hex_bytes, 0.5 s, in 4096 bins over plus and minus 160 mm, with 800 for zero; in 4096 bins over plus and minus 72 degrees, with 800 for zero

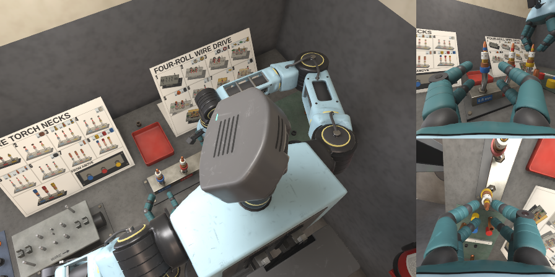R -10 903 504, 0 100 0, -68 0 74, 18, tips 18 -17 131, 19 17 131, -19 17 131, -19 -17 131. L -173 959 336, -11 -22 97, 99 0 11, 42, tips 19 29 131, 19 -30 132, -19 -29 131, -19 29 131. Base. Camera 1079, -2 86 50, 100 2 0

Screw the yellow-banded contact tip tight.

8268928017FD7F43E3D5B8008008008008008008008008008008008008008008008008008009FE800800800800800800800800800800800800800800800
